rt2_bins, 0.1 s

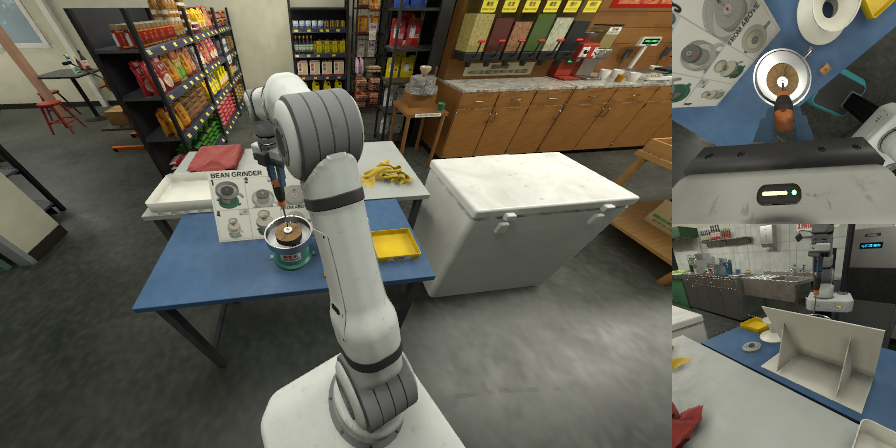R 624 -27 1157, -3 -1 -100, -87 -50 3, 24. Camera -4 110 1558, 64 -35 -68, -48 -88 0

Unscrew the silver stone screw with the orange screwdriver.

0 128 128 130 128 128 128 223
